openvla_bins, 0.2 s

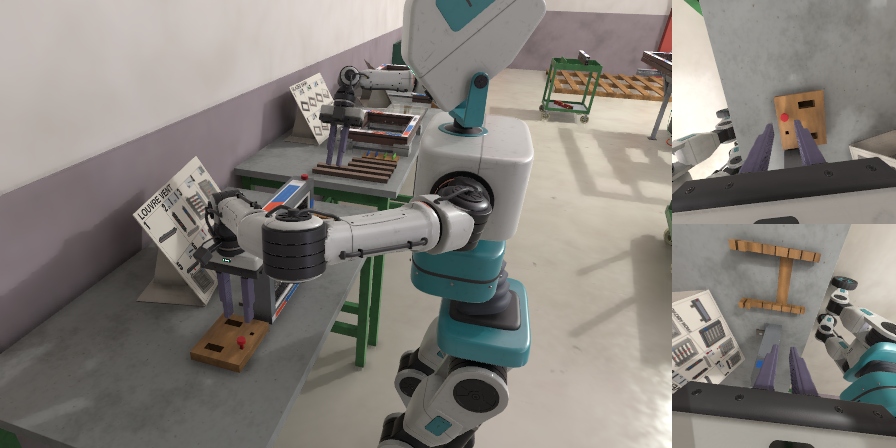R -6 -191 1395, -17 99 1, 95 17 -26, 20. L -213 195 996, -2 88 47, -95 -16 26, 38. Base. Camera 772, 2 -88 -47

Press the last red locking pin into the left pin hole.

128 128 128 128 128 128 41 127 144 137 128 128 128 76 128 128 128
